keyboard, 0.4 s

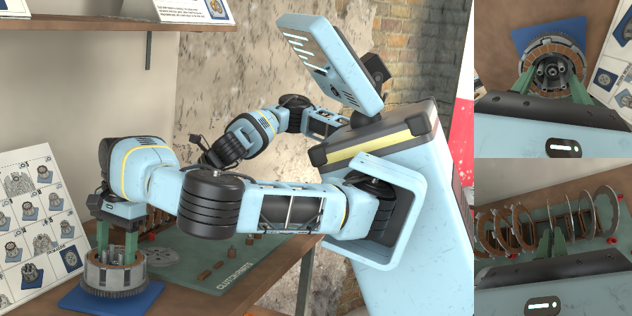R -123 499 1611, -64 71 30, 42 0 91, 7. L -203 506 1173, 0 100 0, -82 0 57, 66. Base. Camera 602, 2 24 97, 100 -9 0

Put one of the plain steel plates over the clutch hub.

R> a1 f1 w1 x7 L> f2 z6
